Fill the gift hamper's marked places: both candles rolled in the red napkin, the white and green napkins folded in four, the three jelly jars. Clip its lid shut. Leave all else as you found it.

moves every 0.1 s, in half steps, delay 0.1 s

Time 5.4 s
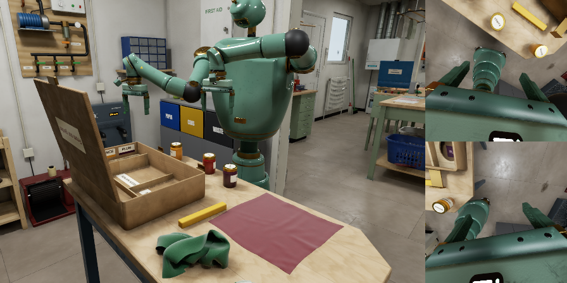C517 R415560564500600500411500546110e480532549 L507551527500600500411500545110e570485492

hold
L503492495500502500500
L509482486498504500500
L515468476498506502500
R502498502 L520456469497508503500
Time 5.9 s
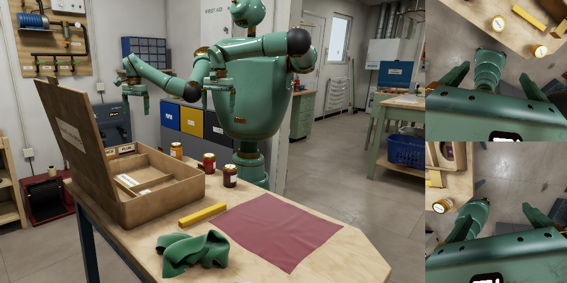C517 R415560564500600500411500546110e480533549 L508548525499600499412500547110e571484492

L522446462497510503500
L525440455497512503500
L526440453496512501500
L526440453496512501500
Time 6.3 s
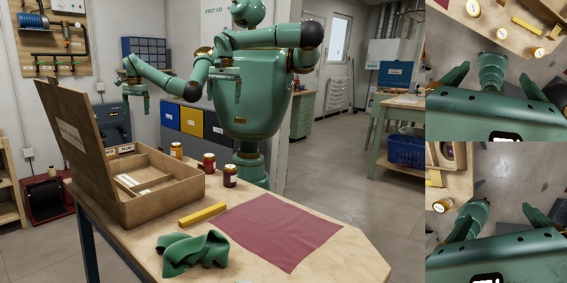C517 R415560564500600500411500546110e480532549 L513537517497600497416499554110e580478490

L526438453495512503500
L526436453495512503500e547480498
L526436453497514503500e541486499
L526436453496514501500
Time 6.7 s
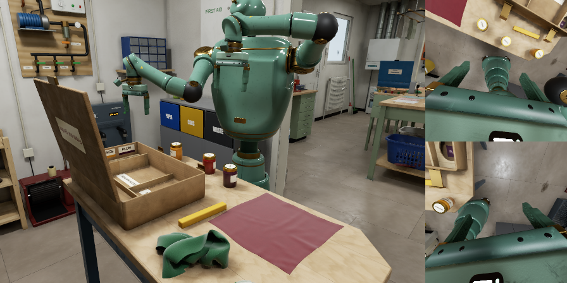C517 R415560564500600500411500546110e480532549 L519524507494600495421499561110e590473490

L526436453494512501500
L526434453495512503500
L525440455497512503500
L524446460496510501500
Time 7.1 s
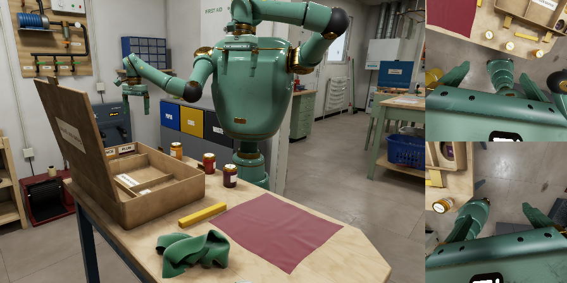C517 R415560564500600500411500546110e480532549 L524510497491599492427499569110e598469491

L519454465496508501500
L512464473496506501500
L509478484498504500500
L505490493
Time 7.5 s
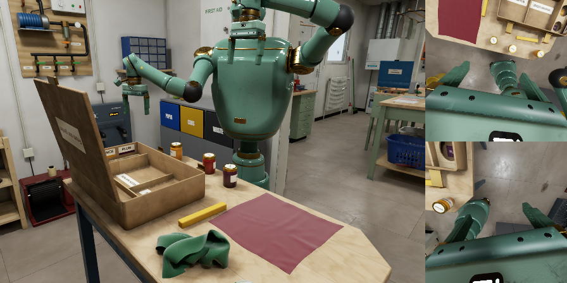C517 R415560564500600500411500546110e480532549 L528502490490599491431500573110e603466492

hold
hold
hold
B501502499
B503507497
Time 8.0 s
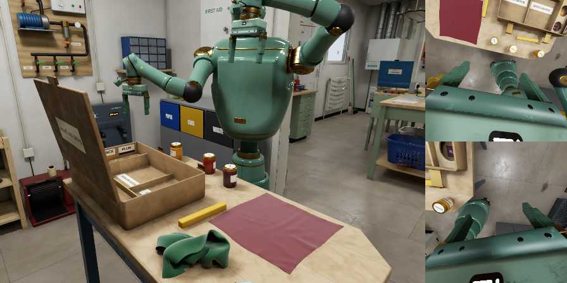C517 R415560564500600500411500546110e480532549 L528501490490599491432500573110e603466492

B506513494
B509520491
B513527488
B516533485
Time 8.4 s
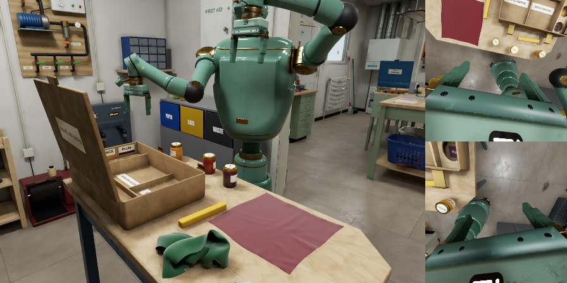C517 R418560562500600500412500547110e483532545 L529501486490599491433500574110e605466487

B518539483
B521544480
B523549478
B525553476
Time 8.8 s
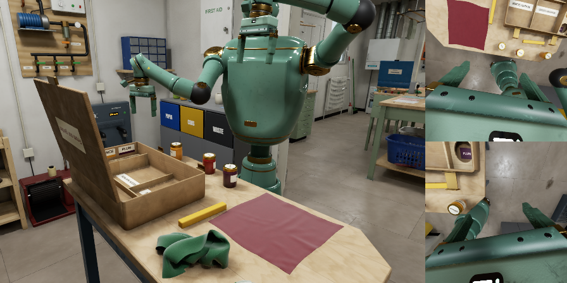C517 R426560555500600500414500552110e491532535 L534501473489599491437500577110e610466470

B527556475
B529559474
B529561473
B529561472
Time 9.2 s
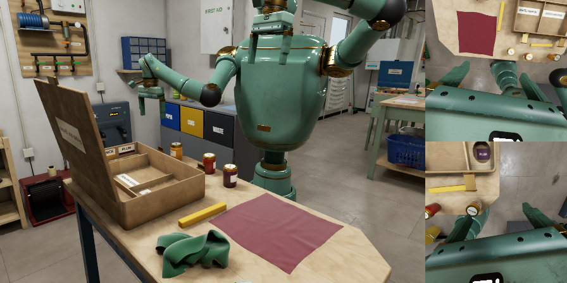C517 R439560543500600500418500558110e501532519 L540501454489599492442500582110e615466446

B530561472
B530560473
B528559474
B527557475
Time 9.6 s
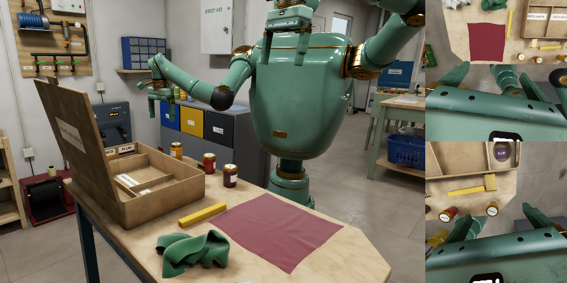C517 R451560530500600500423500564110e511532500 L545501432488599493449500586110e619466418

B526554476
B524550478
B522546480
B519540482
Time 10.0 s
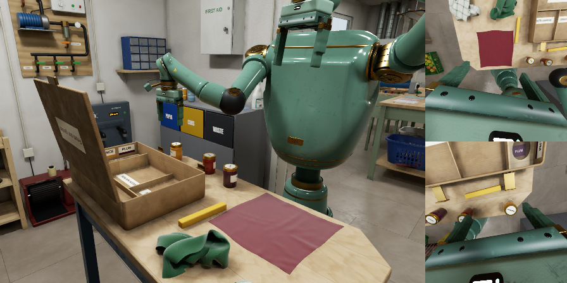C517 R461560516500600500428500569110e519532483 L549501413488599494455500589110e621466394

L501498504 B516535484
B513529487
B510522490
B507515493
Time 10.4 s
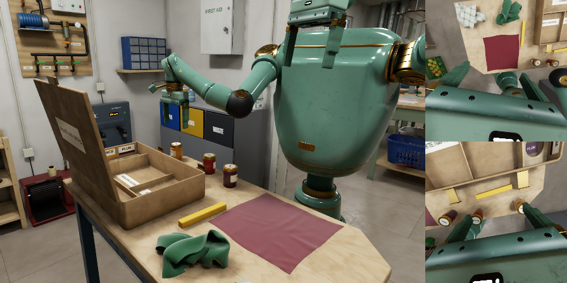C517 R468560508500600500431500573110e524532472 L550501400487599495459500591110e622466378

B504508496
hold
hold
hold
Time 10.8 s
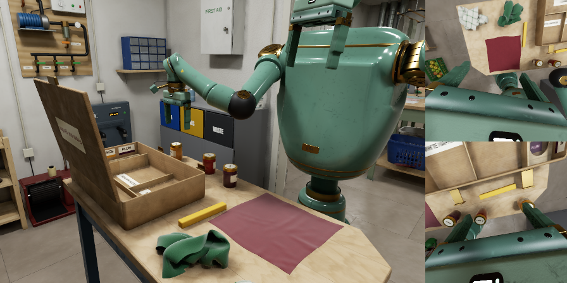C517 R469560505500600500432500574110e525532469 L550501396487599495461500592110e621466373

hold
hold
hold
R498498502502500500500
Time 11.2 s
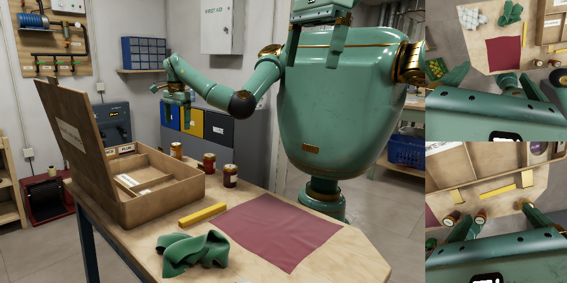C517 R469560505500600500432500574110e525532469 L550501397487599495461500592110e621466373

R497494505504500501500
R497492505509498502500
R495490507511498502500
R492486510515496503500
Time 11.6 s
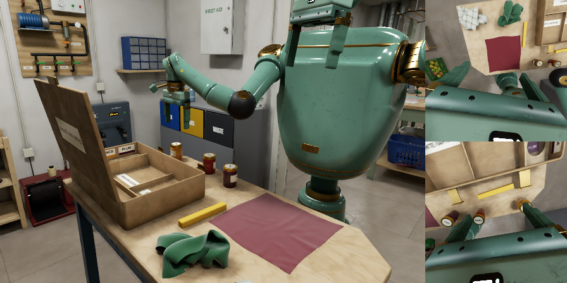C517 R468559506499600503432497573110e525533469 L550501397487599495461500592110e621466373

R489480513519496504500
R487476513524496505500
R484472512526496506500
R484470512530494506500
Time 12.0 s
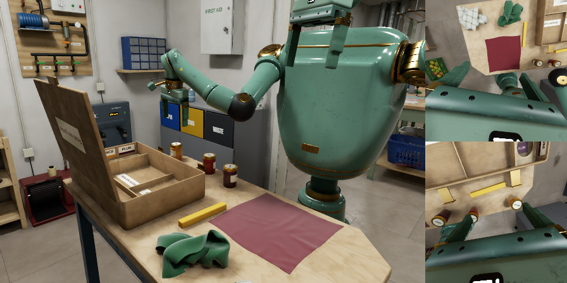C517 R466555508496599516430486570110e525535470 L550501397487599495461500592110e621466373

R484464510532494507500
R483458508537494510500
R480452504540494514500
R482448500544492515500
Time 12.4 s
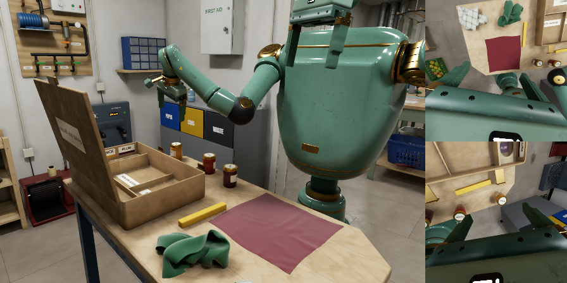C517 R462548510490592539429466562110e525538472 L550501397487599495461500592110e621466373

R482444494547490516500
R484438485551490517500
R485434477554488521500
R484432473558482520500
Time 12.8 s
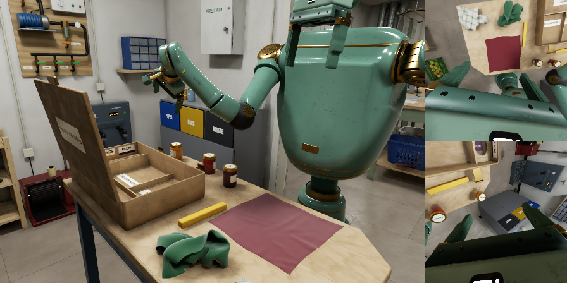C517 R458536509477572566431440541110e526544476 L550501397487599495461500592110e621466373

R483430477567472514500
R478430484576464501500e487548562
R473434488589460486500e473554588
R471442482605462472500e467554610
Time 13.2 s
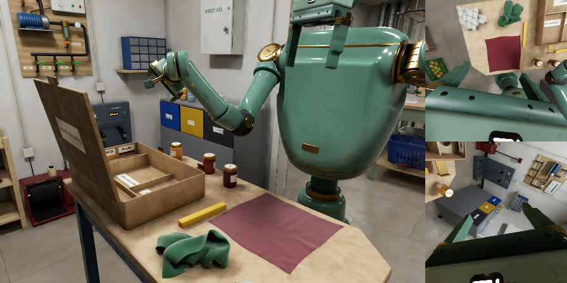C517 R455521503457532584434425495110e526552484 L550501397487599495461500592110e621466373

R476458466617464464500e469550626
R484482446626470459500e473540637
R493510432633474454500e477528643
R495534431631480446500e481514635
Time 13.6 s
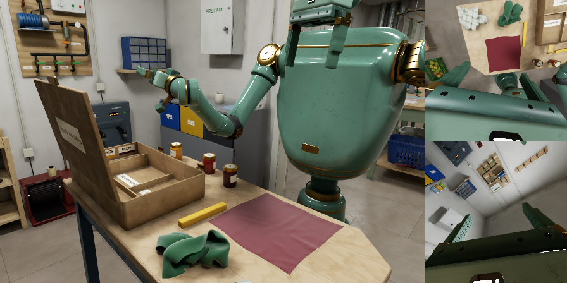C517 R450512496436478573432473432110e519562508 L550501397487599495461500592110e621466373

R498544443618486443500e483500615
R498544455606492443500e484490594
R501540459603492448500e483484582
R502532454611486457500e478474587
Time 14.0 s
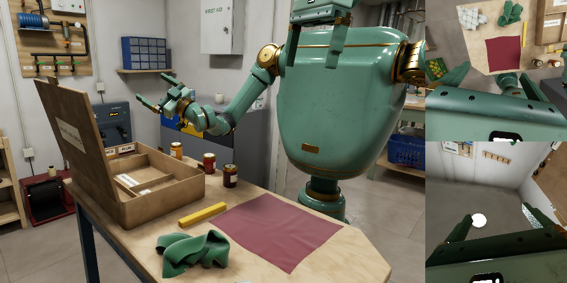C517 R449521483416459534447559440110e516563531 L550501397487599495461500592110e621466373

R503516448618474478500e467454602
R500494447607462503500e460434607
R500482447586452520500e462420603
R507486447571446523500e466410594
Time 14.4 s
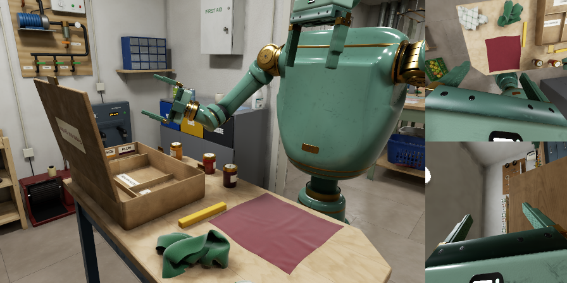C517 R450525473408463488463593499110e510554551 L550501397487599495461500592110e621466373

R516500453564444519500e470402587
R528520461562442511500e475396579
R539538471564442504500e481390572
R549552483564444500500e487384562
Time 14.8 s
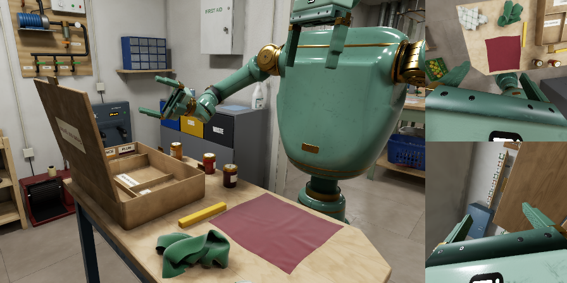C517 R453525463427470438446581524110e504535568 L550501397487599495461500592110e621466373

R556558496563444498500e495388550
R564556502559446499500
R568548503555446506500
R567540497549446518500
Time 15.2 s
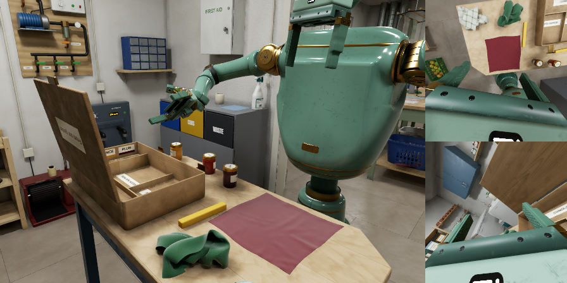C517 R464537461458505409434567534110e502514579 L550501397487599495461500592110e621466373

R564534494545444527500
R559532497540442532500
R552534505538444534500e490492490
R544538515538446534500
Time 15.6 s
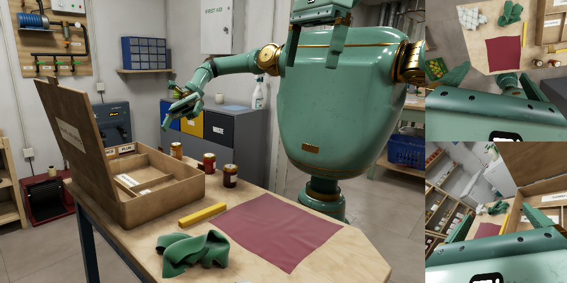C517 R478546460492532406412543522110e501508580 L550501397487599495461500592110e621466373

R532536526538450534500
R524540536538452532500
R516536544538454531500e492496490
R505532548538456531500e489490488
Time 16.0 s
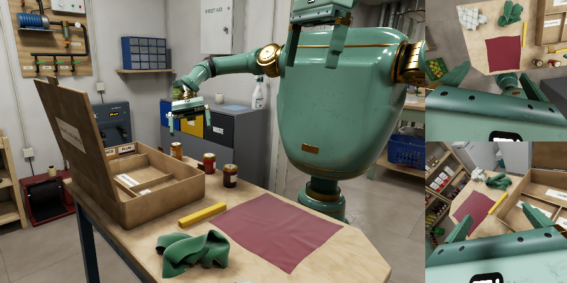C517 R485555465514557419402517495110e500507578 L550501397487599495461500592110e621466373

R495528552538458531500e489490486
R488526556535462529500e491494488
R482520557535464527500e492492490
R478514558534466525500
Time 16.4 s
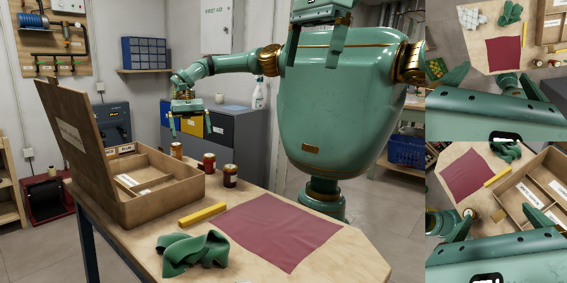C517 R485561476520579442405501468110e498505576 L550501397487599495461500592110e621466373

R474508557532470524500
R471506554531472522500
R469500552529476520500
R468496548527478519500e495492495
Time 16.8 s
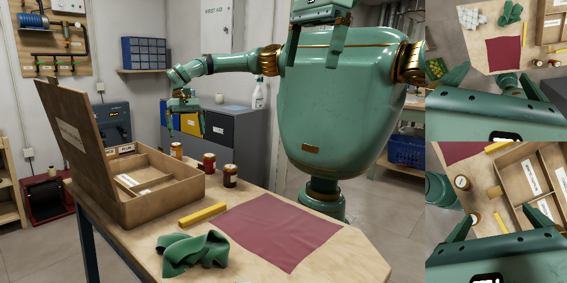C517 R480564489516593466416495447110e497504575 L550501397487599495461500592110e621466373

R467494544524480517500e495488495
R470492540524482515500e495490495
R473490537522486514500e494492493
R476488532517488513500
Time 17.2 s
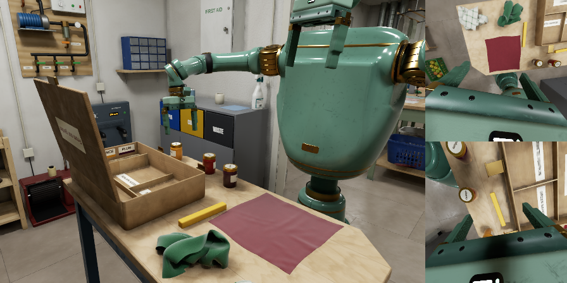C517 R474564498509599485425497434110e496503574 L550501397487599495461500592110e621466373

R479490527514490509500
R482492522512492508500
R487492515510494506500
R492494510507496505500
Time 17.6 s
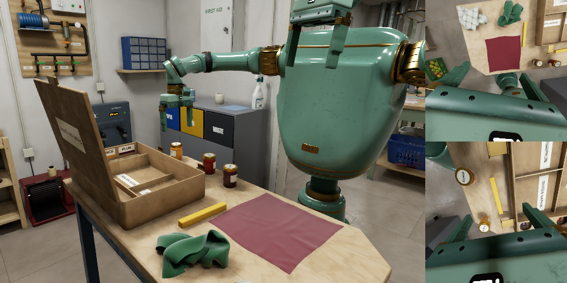C517 R469562504502600496431499428110e496502573 L550501397487599495461500592110e621466373

R495496507
hold
hold
R502500500
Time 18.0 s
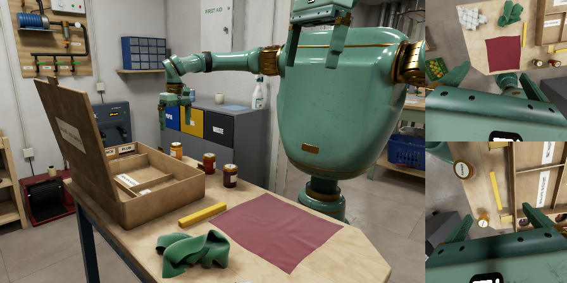C517 R468561506500600500432500427110e496502573 L550501397487599495461500592110e621466373

hold
R502500500500498500500
R500500500500498500492
R500508500
R500522500498500502480
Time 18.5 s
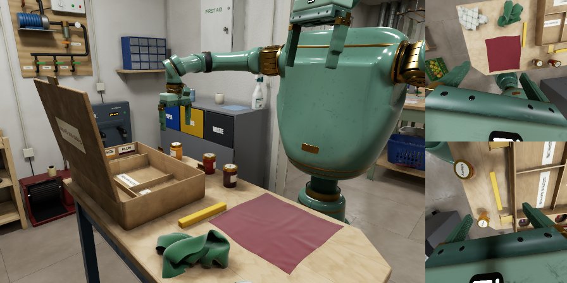C517 R468561506500600500433500426109e496502573 L550501397487599495461500592110e621466373

R500538500
R500550500497500505484
R500560498495500505500
R500570498495500505483
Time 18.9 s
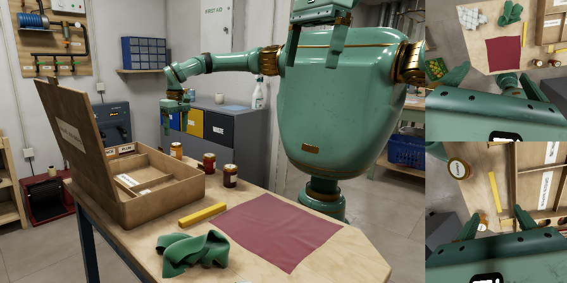C517 R468569505499600499433498426073e496503573 L550501397487599495461500592110e621466373

R500574498495500505500
R498574498493500506490
R498574500495500505500
R500574500495500505500
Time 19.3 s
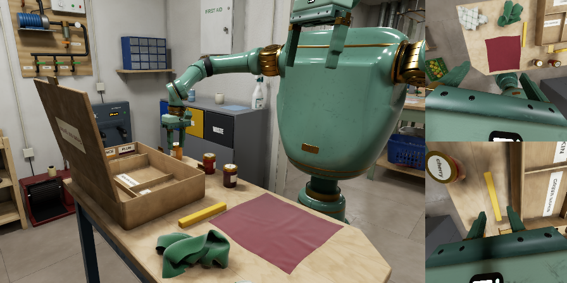C517 R467584505495600495433493426046e496507572 L550501397487599495461500592110e621466373

R500570500497500505500
R502564500e492516483
R500554502
R500540500
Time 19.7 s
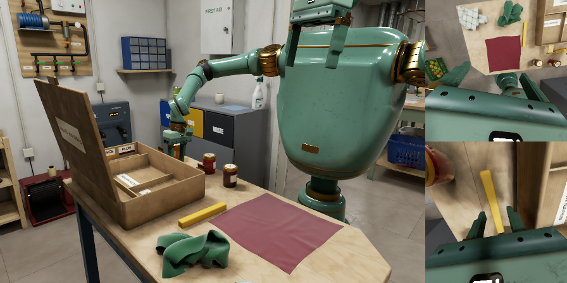C517 R467600505493600493433490426046e494512568 L550501397487599495461500592110e621466373

R500526502
hold
hold
R502498500500500500466
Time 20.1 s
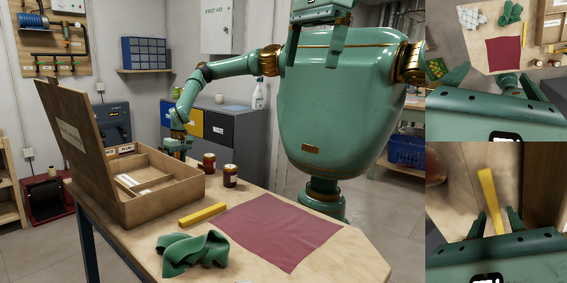C517 R467605505493599493433490426046e494513567 L550501397487599495461500592110e621466373

hold
hold
hold
hold
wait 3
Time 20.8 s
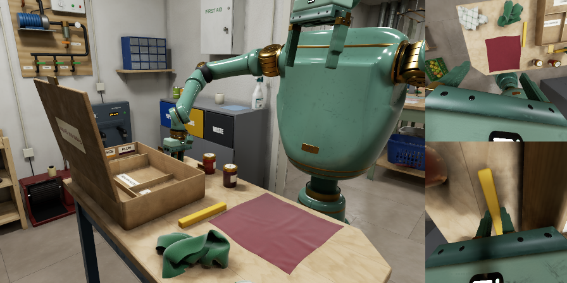C517 R467605505493600493433490426020e494513567 L550501397487599495461500592110e621466373

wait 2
R502480500
R504460499
R506440499
R508426500500502500500
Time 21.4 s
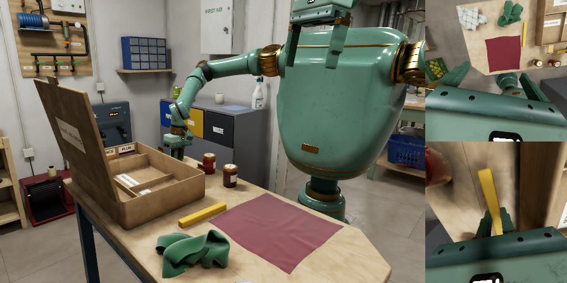C517 R468600505493599493433490426020e494511569 L550501397487599495461500592110e621466373

R510416498502502498500
R513416493502502498500
R522428479502502498500
R535446463502502498500
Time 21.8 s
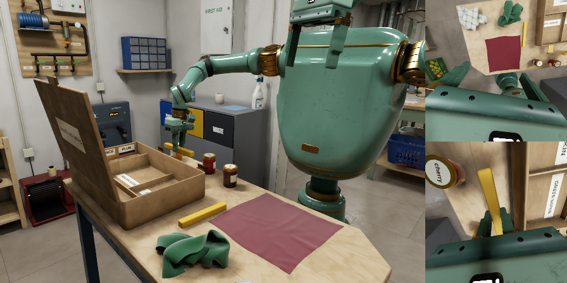C517 R471581503493600493432490427020e496506573 L550501397487599495461500592110e621466373

R549468446502502498500
R559486434502502498500
R563496426503502497500
R567498424503502497500e466510430
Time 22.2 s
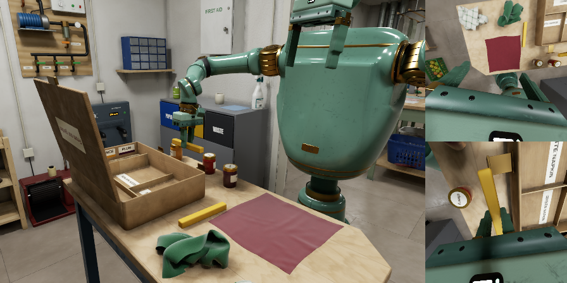C517 R480577492494600495431492428020e493507567 L550501397487599495461500592110e621466373

R567498424502502498500e469508425
R567498425502502498500
R567500425501502496500
R567498425501502496500
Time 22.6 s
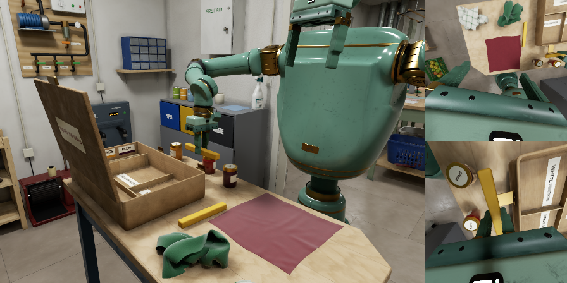C517 R494577476496600497429495429020e487510551 L550501397487599495461500592110e621466373

R567498424
R567498424502502498500
R565500426502504498500
R563500426
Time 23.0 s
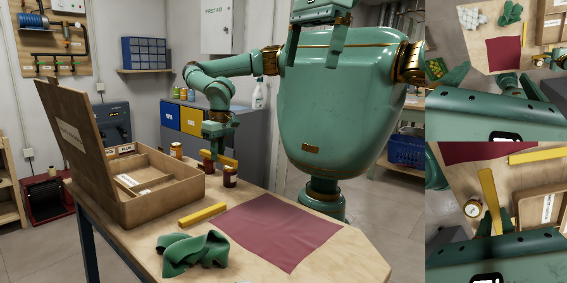C517 R508577461498600499428498431020e484512531 L550501397487599495461500592110e621466373

R563498426500502498500
R563500426502502498500
R561506427502502498500
R559512425
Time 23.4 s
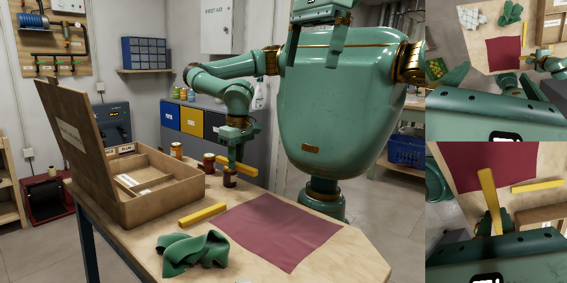C517 R522578445499600500427499432020e486513510 L550501397487599495461500592110e621466373

R554518422
R550524421
R548528420
R546532420
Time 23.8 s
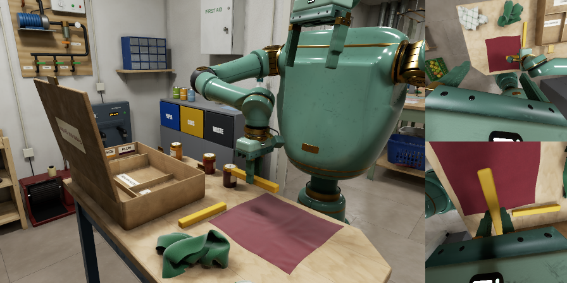C517 R533582429500600501427500432020e495516492 L550501397487599495461500592110e621466373

R542540429
R534548441
R521556458
R513560475
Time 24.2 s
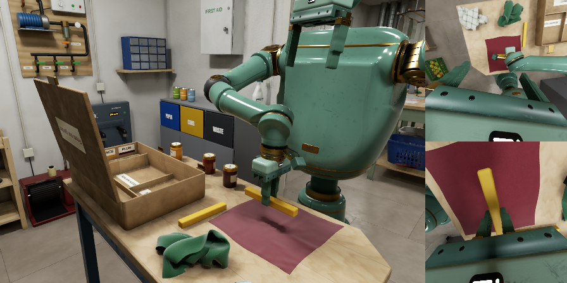C517 R541591415500600501427500432020e507522478 L550501397487599495461500592110e621466373

R504558491
R500548500
R498528502
hold
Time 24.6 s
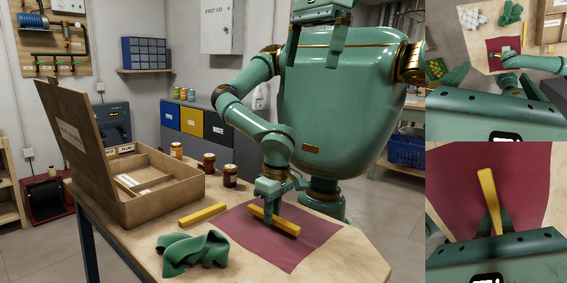C517 R542602412500600500427500432020e512529476 L550501397487599495461500592110e621466373

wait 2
R498500500
R498504500
R500506500
R502508502
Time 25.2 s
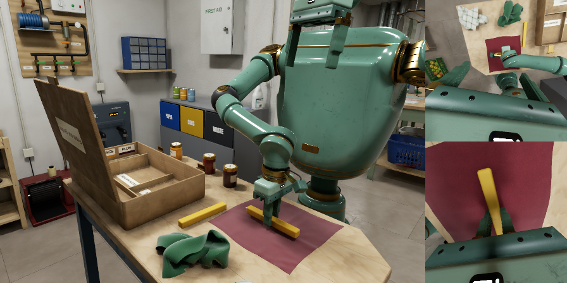C517 R542603412500600500427500432020e513530476 L550501397487599495461500592110e621466373

R500508502
R500506500
R500506500
R502506502
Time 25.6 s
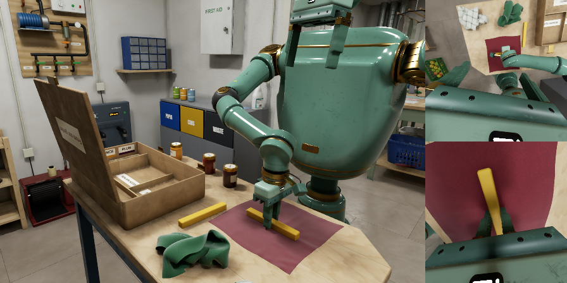C517 R542605412500600500427500432020e513531476 L550501397487599495461500592110e621466373

R500506502
R500498500
hold
hold
